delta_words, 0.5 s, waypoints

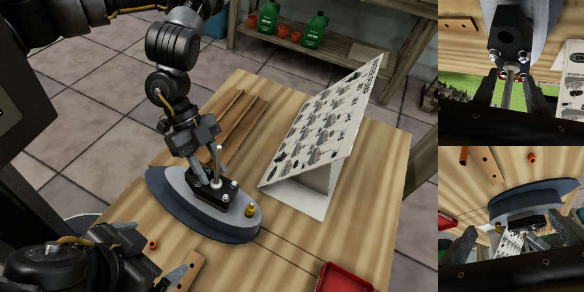R -86 476 157, 35 81 47, -80 0 60, 110. L 12 509 337, 46 74 -49, 73 0 68, 40. Base. Camera 1468, 4 77 63, 100 -5 0

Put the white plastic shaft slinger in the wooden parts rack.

R right 0 L right 9 down 18 near 11 B500500500
